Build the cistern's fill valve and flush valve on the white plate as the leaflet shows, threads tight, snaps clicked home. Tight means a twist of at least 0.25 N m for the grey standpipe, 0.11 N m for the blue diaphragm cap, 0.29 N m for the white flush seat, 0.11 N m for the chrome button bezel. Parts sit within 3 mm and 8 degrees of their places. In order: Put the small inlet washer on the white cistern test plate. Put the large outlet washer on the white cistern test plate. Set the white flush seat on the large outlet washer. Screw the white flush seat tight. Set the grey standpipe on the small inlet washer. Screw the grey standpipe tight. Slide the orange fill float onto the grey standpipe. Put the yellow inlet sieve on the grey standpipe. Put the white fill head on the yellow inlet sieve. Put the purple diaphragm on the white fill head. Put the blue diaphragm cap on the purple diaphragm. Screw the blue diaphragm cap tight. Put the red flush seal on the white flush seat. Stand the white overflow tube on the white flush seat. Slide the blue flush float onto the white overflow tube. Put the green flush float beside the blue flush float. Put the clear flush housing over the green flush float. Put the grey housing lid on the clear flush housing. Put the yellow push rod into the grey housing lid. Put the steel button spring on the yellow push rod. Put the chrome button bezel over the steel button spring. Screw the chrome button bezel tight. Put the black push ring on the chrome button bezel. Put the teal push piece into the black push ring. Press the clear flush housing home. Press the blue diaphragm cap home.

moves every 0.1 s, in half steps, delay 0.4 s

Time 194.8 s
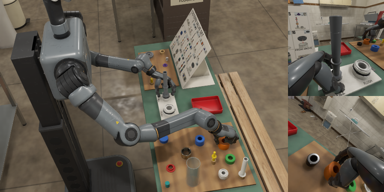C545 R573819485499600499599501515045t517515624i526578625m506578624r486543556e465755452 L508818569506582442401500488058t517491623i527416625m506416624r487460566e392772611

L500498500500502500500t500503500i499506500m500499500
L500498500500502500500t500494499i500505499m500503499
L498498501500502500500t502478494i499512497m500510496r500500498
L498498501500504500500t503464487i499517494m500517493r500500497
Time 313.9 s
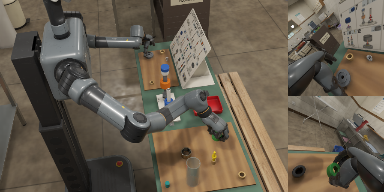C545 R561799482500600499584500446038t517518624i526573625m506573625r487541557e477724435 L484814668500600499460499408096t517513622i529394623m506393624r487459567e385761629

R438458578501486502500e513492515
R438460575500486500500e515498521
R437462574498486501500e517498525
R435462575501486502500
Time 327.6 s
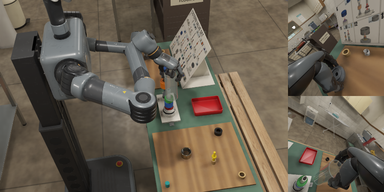C545 R513747528500600499597500474050t516513624i527580625m506578625r487542557e485707442 L484823668501600501461501408049t516486624i526421625m506420624r487460558e386763627

R500504503
hold
R500500500500500500500
R498498501
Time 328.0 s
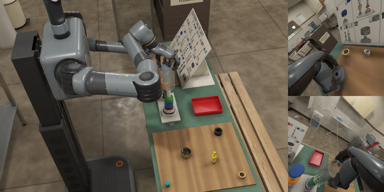C545 R510745542500600499598500481050t517513624i527580625m506578625r486543557e490696456 L484823668501600501461501408049t516486624i526421625m506420624r487458557e386763627

R500500500
R502510499499500498500
R502520499497500500500
R500522500
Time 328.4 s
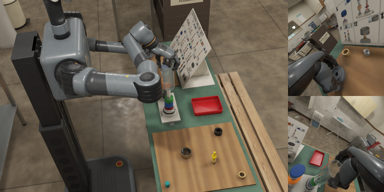C545 R511746542499600499598500481050t517513624i527580625m506578625r486543557e490696456 L484823668501600501461501408049t516486624i526421625m506420624r486457556e386763627

R500520500
R499516498
R499512498
R499508498
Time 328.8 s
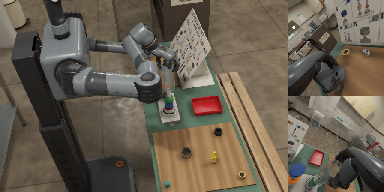C545 R511749542500600498598500481050t517513624i527580625m506578625r486543557e491697456 L484823668501600501461501408049t516486624i526421625m506420624r486457556e386763627

hold
Lt504470493
hold
R500500500
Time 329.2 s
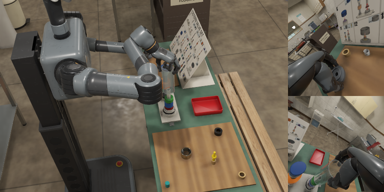C545 R511752541500600498598500481050t517513624i527580625m506578625r486543557e491699456 L484823668501600501461501408049t516486624i526421625m506420624r486457556e386763627

R500510500
R497524500
R498540501
R498552501e502518506
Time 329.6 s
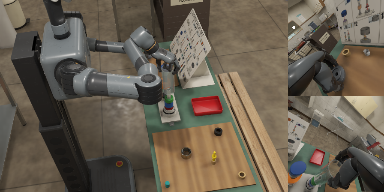C545 R511752541500600498598500481050t517513624i527580625m506578625r486543557e491699456 L484823668501600501461501408049t517486624i526421625m506420624r486457556e386763627

R497564500e501520504
R497572500
R497574500
R499570498
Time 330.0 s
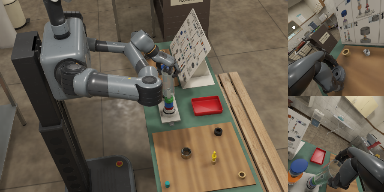C545 R510760542500600498598500481050t517513624i527580625m506578625r486543557e491702457 L484823668501600501461501408049t517486624i526421625m506420624r486457556e386763627

R499558498t502527495
R499544498
R502530499
R502520499e500504503
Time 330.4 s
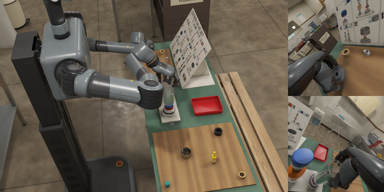C545 R510774542500600498598500481050t517513624i527580625m506578625r486543557e491708458 L484823668501600501461501408049t517486624i526421625m506420624r486457556e386763627

R502516499
R503514500
R500512500
hold
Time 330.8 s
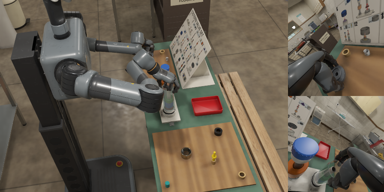C545 R510783541500600498598500481050t517513624i527580625m506578625r486543557e491713459 L484823668501600501461501408049t517486624i526421625m506420624r486457556e386763627

L501502502
hold
hold
R497502502
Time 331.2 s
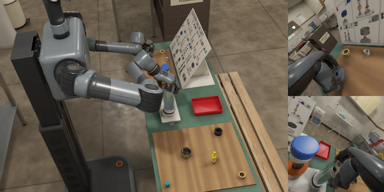C545 R511784541500600498598500481049t517513624i527580625m506578625r486543557e490713459 L484823668501600501460501408049t517486624i526421625m506420624r486457556e386762627

R497496502
R497496502
L498500501
hold
hold
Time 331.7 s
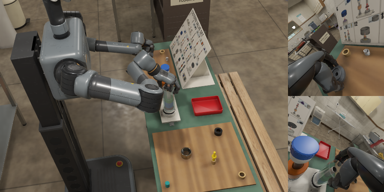C545 R511784541499600498598500480049t517513624i527580625m506578625r486543557e491713459 L484823668501600501460501408049t517486624i526421625m506420624r486457556e386763627

Rt502520497i499489499m500489498 L497480500
Rt500507500i500496500m500496500 L500458497500502500500
Rt500499500i500501500m500501500 L512440486500510500500
Ri500501500 L527432472500516500500
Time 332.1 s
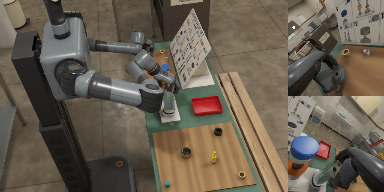C545 R511784541499600498598500480049t517513624i527580625m506578625r486543557e491713459 L484823668501600501460501408049t517486624i526421625m506420624r486457556e386762627

Rt500498500i500501500m500501499 L547432455500520500500e524490520
R498498501t500497500i500501500m500501500 L562438442498522501500t502471493e540496518
Rt500495500i500504500m500506500r500499502 L571446433498522501500e552500512
R500494500t500490499i501511499m500512499r500499505 L574452428500522500500e561502506
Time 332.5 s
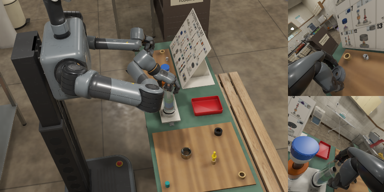C545 R511783541500600498598500480053t517512624i527582625m506580625r486543557e491713459 L486813666501600501456501410049t517486624i526421625m506420624r486457556e385761628

R500476500t500490500i501513500m500515499r500497507 L578456426500522500500e568502503
R501458494i501507500m500509499r500498507 L578458426498524501500
R512444479500506500500i500501500m500502500 L574458424497524500500
R525442458500510500500r500500503e494460463 L567458421499522498500
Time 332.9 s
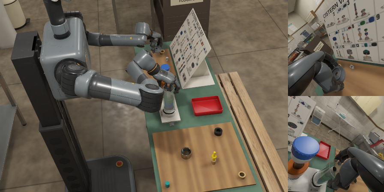C545 R511783542500600498598500481060t516508624i527586625m506584625r487542558e491713459 L499801653501600501443501418049t517486623i526421625m506420624r486457556e393760632

R538464432500514500500 L559456417500522500500
R550494411500516500500 L552452414500522500500
R554518403500518500500 L546450412500522500500e558490486
R557530404500518500500 L538450408498524501500e556488485
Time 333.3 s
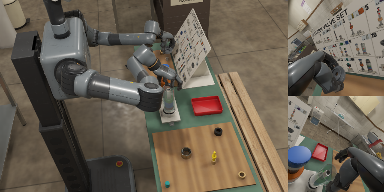C545 R513772537500600498597500477079t516499624i528594625m506595625r487540565e490707454 L517791635501600500428501431049t517486623i526421625m506420624r486457556e411761631

R554534403500518500500 L527450406497524500500e551492482
R554532403500516500500 L517452402497522500500e547496479
R556530402500516500500 L507452402500522500500
R557532404500518500500 L498450403500524500500
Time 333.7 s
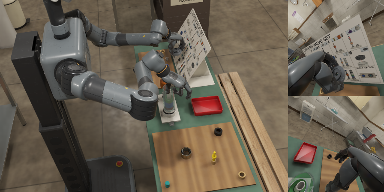C545 R523773520500600498594500466078t516499624i528594625m506594625r487540566e485705443 L527782618500600501419500442049t517486623i526421625m506420624r486457556e422760628

R558530405500518500500 L488450403500524500500
R559530407500516500500e483496480 L481450403498522501500
R557532407500518500500 L473454402498522501500
R552534407500518497500 L465458402498522501500
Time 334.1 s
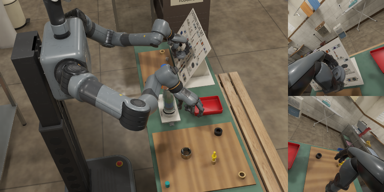C545 R535780499499600499589501455078t516499624i528594625m506594625r487540566e478704432 L530771597500600500410500457049t517486623i526421625m506420624r486457556e432759624

R548540408500516497500 L459464404498522501500
R545544417500516500500 L457470403500524500500e525496470
R533544443500514500500 L456484399500524500500e523498469
R517538469499508498500 L457504401498522501500
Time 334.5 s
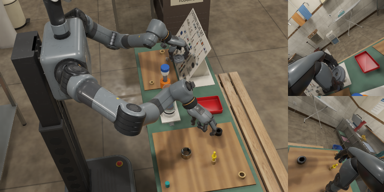C545 R548788476498600499582501442078t516499624i528594625m506594625r487540566e473705426 L524760573500600500403500475049t517486623i526421625m506420624r486457556e441758616

R508522487499504498500 L463538416498522501500
R500508497 L471562437498522501500
L481570467498518501500
L492560489498512501500
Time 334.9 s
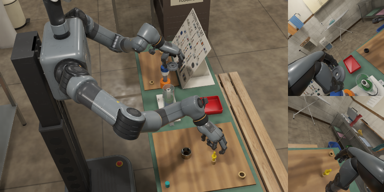C545 R556798463498600499576501435078t516499624i528594625m506594625r487540566e473709427 L515757552500600500400500491049t517486623i526421625m506420624r486457556e445759609

L499536498
L501512502500502500500
hold
hold
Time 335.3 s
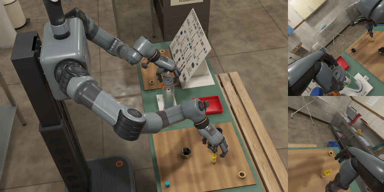C545 R556799462498600499575501434078t516499624i528594625m506594625r487540566e473710427 L511770542499600499400499505049t517486623i526421625m506420624r486457556e440762610

R502504499t500502500i500497500m500497500 L500512500499500498500
R503508498t500507500i499492500m500492500 L503524500499500496500
R502514499t500511500i499488500m500488500 L501524502
R502516499t500511500i499488500m500488500 L500518500
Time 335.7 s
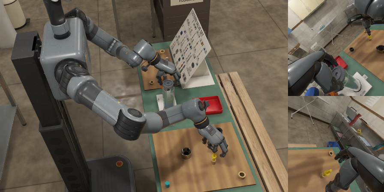C545 R556799462498600499575501434078t516499624i528594625m506594625r487540566e473710427 L511772542499600500400499506049t517486623i526421625m506420624r486457556e439762610

R502518499t500510500i499489500m500488500 L500516500
R502518499t500510500i499488500m500488500e505504507 L500516500
R500518500t500509500i500495500m500495500 L501516502
R500514500t500509500i499494500m500495500 L501518502
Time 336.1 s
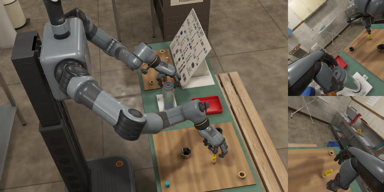C545 R556801462498600499575501434058t516509624i527583625m506583625r487540566e474712428 L511776543501600499400501506049t517486623i526421625m506420624r486457556e437763611

R500514500t500501500 L501520502
R503512500t501508498i499492498m500492498r500500498
R504510499t500503500i500499500m500498500r500500501 L501516502
R504508499t501508498i500497499m500497499r500500499
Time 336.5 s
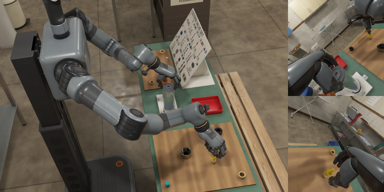C545 R556804462499600499575501434038t516518624i526573625m506573625r487540566e475712429 L511777543502600499400502506049t517486623i526422625m506421624r486457556e436764612

Rt500499501i500502501m500502501r500500501
hold
Rr500500501
Rt500499500i500501500
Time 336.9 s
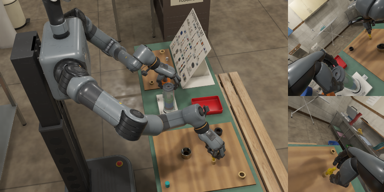C545 R556806461499600499575501434027t517524623i525568624m506568624r487540566e475714429 L511778543502600499400502506049t517487623i526422625m506421624r486457556e436764612

hold
hold
R503502500
R506504501
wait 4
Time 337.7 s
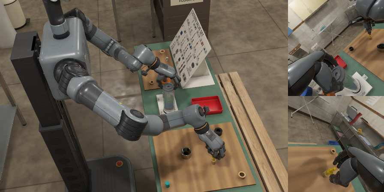C545 R557807462499600499575500434030t517523624i526570625m506570625r487540567e475714430 L511778543502600499400502506049t517487623i526422625m506421624r486457556e436764612

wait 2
Rt500505500i500495500m500495500 L501510502
L498504501
Rt500505500i500495500m500495500 L500498500
Rt500504500i500495500m500495500 L501494502e508494504
Rt500504500i500495500m500495500 L498492501
Rt500504500i500495500m500495500
R500498503t500504500i500495500m500495500 L498498501
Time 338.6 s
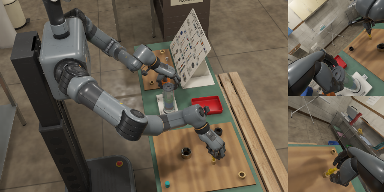C545 R557807462499600499575501434023t517527624i525567625m506566625r487540567e475714430 L511778543501600499400501506049t517486623i526422625m506421624r486457556e436764611

Rt500504500i500495500m500495500
Rt500504500i499495500m500495500
Rt500504500i499494500m500494500
R499500498t500504500i499495500 L500498500
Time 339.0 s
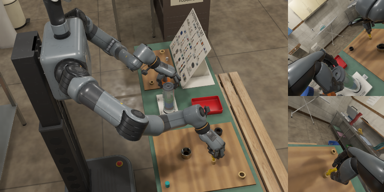C545 R557807462499600499575501434012t517532624i525560625m506560625r487540567e475714430 L511777543501600499400501506049t517487623i526422625m506421624r486457556e437763612

Rt500502499i500498499m500499499 L500500500
R499502498t500507498i500498498m500498498r500500498 L499504498
Rt501511496i500497498m500497497r500500497 L499510498
Ri500496498 L500512500
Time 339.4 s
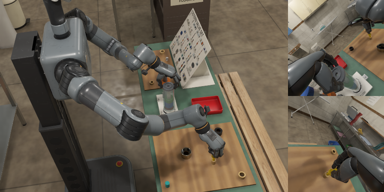C545 R557807462499600499575501434003t517535624i524555625m506554625r487540567e475714430 L511777543501600499400501506049t517487623i526422625m506421624r486457556e437763612

Ri500495499m500495498r500500497 L500516500
Ri500494498r500500497 L500516500
hold
Rr500500497 L501510502
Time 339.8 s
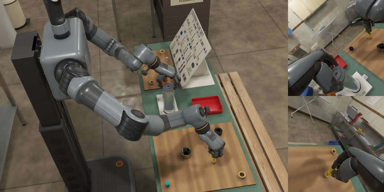C545 R557807462499600499575501434001t517537623i524554624m506554624r487540565e475714430 L511777543501600499400501506049t517487623i526422625m506421624r486457556e436763612

L501506502
L501502502
Ri500496498r500501498 L501500502
L501498502
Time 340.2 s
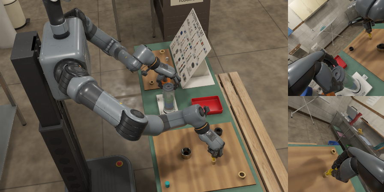C545 R557807462499600499575500434000t517537623i524554624m506554625r487540561e475714430 L511778543502600499400502506049t516487623i526422625m506421624r486457556e436763612

hold
Rr500501498
hold
R501500502 L500500503t502477496i500510498m500511498
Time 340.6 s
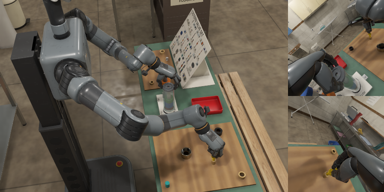C545 R557807462499600499575501434000t517537623i524554624m506554625r487541559e475715430 L511778543501600499400501506049t517487623i526422625m506421624r486457556e437763612

Lt501492500i500504500m500504500
Lt500501500i500499500m500499500
Lt500501500i500499500
Lt500501500i500498500m500498500
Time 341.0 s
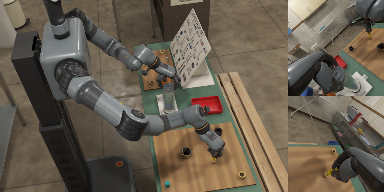C545 R557807462499600499575501434000t517537623i524554624m506554625r487542557e475714430 L511777543501600499400501506049t517487623i526422625m506421624r486457556e437763612

Lt500502500i500498500m500498500
Lt500506500i501495500m500494500r500501502
Lt500511500i501490500m500489500r500501505
Lt500511500i501488500m500488500r500501505
R499498498 L500500497t500507500m500493500r500501505
Lt500502500m500497500r500501505
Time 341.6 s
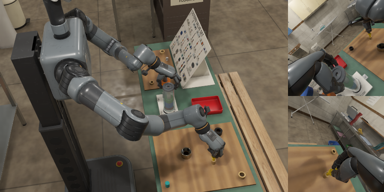C545 R557807462499600499575501434000t517537623i524554624m506554625r487542556e475715430 L511777543501600499400501506054t517490623i527419625m506418624r486457556e436763612

Li500499500r500501505
L498496501
L498478501
R500498500 L500454503500498500500
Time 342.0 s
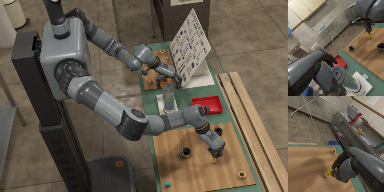C545 R557807462498600499575501434000t517537623i524554624m506554625r487542556e475714430 L512777543501600499400501506078t517501623i528406625m506406625r487459562e437763612

R500484500 L499430513500490500500
R497468500 L498418526500482500500
R497456500 L499428554500476500500
R498452501 L503446584500474500500
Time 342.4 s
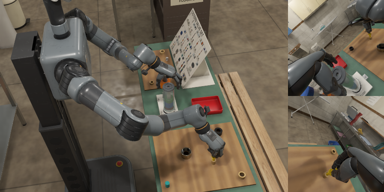C545 R557807462499600499575501434000t517537623i524554624m506554625r487542556e475714430 L511776543501600499400501506078t517501624i528406625m506406625r487459566e437763612

R496444508500496500500e494466487 L503472605501474502500e482494540
R488438518500492500500 L502494614501474502500e466496549
R474436540500490500500 L501510616501472502500
R463434565500486500500 L500518615500472500500
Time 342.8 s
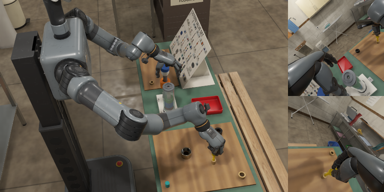C545 R557800461499600499575501434000t517537623i524554624m506554625r487542556e474710427 L511759551501600499400501492078t517501624i528406625m506406625r487459566e441761611

R455438578500484500500i500496499m500494497r500501500 L500522612502474499500
R448444583500484500500 L502524611503474500500
R449450587500486503500e511480509 L503524613501474502500
R450454589500486503500e518484519 L503522613500472500500
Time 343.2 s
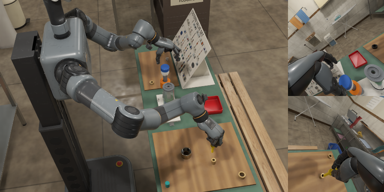C545 R553787468499600499579500439000t517537623i524554624m506554625r487542556e472703424 L512758576500600499404500472078t517501624i528406625m506406625r487459566e432761621

R449454592500484500500e519490521 L502524611502472499500
R446454590500484500500e522490528 L499528610502474499500
R444454588500484503500e526488530 L499532606500474500500e464492518
R444454588500484503500e528490537 L499538603500474500500e469492515
